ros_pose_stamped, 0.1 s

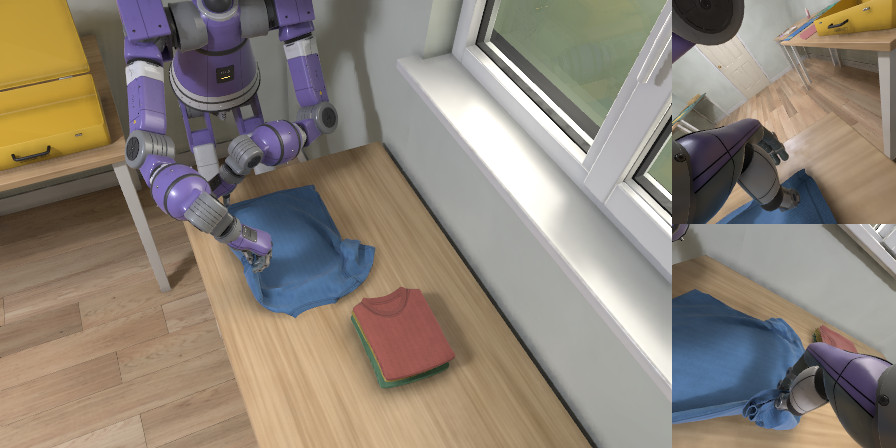R 616 -107 900, -3 -8 -100, 30 95 -9, 0, tips 15 41 125, 22 50 126, 8 50 126, -12 47 121. L 371 -149 834, 0 0 -100, -5 100 0, 44, tips 15 -18 125, 21 -76 125, 4 -78 125, -12 -77 122. Base. Camera 1406 -272 2013, -57 27 -77, 39 92 3
right_pose: {position: {x: 0.6160, y: -0.1073, z: 0.9002}, orientation: {x: -0.155, y: -0.987, z: 0.043, w: 0.008}}
right_gripper: {position: 0.0000}
right_thumb: {thumb_x: 0.0151, thumb_y: 0.0410, thumb_z: 0.1248}
right_index: {index_x: 0.0224, index_y: 0.0503, index_z: 0.1257}
right_middle: {middle_x: 0.0080, middle_y: 0.0502, middle_z: 0.1259}
right_ring: {ring_x: -0.0124, ring_y: 0.0470, ring_z: 0.1212}
left_pose: {position: {x: 0.3707, y: -0.1494, z: 0.8338}, orientation: {x: -0.027, y: 1.000, z: -0.001, w: 0.001}}
left_gripper: {position: 0.0436}
left_thumb: {thumb_x: 0.0151, thumb_y: -0.0184, thumb_z: 0.1245}
left_index: {index_x: 0.0210, index_y: -0.0761, index_z: 0.1253}
left_middle: {middle_x: 0.0041, middle_y: -0.0779, middle_z: 0.1253}
left_ring: {ring_x: -0.0123, ring_y: -0.0772, ring_z: 0.1218}
base: {forward: 0.0000, left: 0.0000, turn_left: 0.000}

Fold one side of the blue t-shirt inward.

right_pose: {position: {x: 0.6160, y: -0.1075, z: 0.9001}, orientation: {x: -0.154, y: -0.987, z: 0.043, w: 0.007}}
right_gripper: {position: 0.0003}
right_thumb: {thumb_x: 0.0201, thumb_y: 0.0795, thumb_z: 0.1034}
right_index: {index_x: 0.0182, index_y: 0.0274, index_z: 0.1139}
right_middle: {middle_x: 0.0047, middle_y: 0.0376, middle_z: 0.1192}
right_ring: {ring_x: -0.0124, ring_y: 0.0479, ring_z: 0.1212}
left_pose: {position: {x: 0.3693, y: -0.1498, z: 0.8228}, orientation: {x: -0.027, y: 1.000, z: -0.001, w: 0.001}}
left_gripper: {position: 0.0428}
left_thumb: {thumb_x: 0.0151, thumb_y: -0.0174, thumb_z: 0.1245}
left_index: {index_x: 0.0210, index_y: -0.0771, index_z: 0.1253}
left_middle: {middle_x: 0.0041, middle_y: -0.0762, middle_z: 0.1246}
left_ring: {ring_x: -0.0124, ring_y: -0.0769, ring_z: 0.1218}
base: {forward: -0.0001, left: 0.0000, turn_left: 0.000}
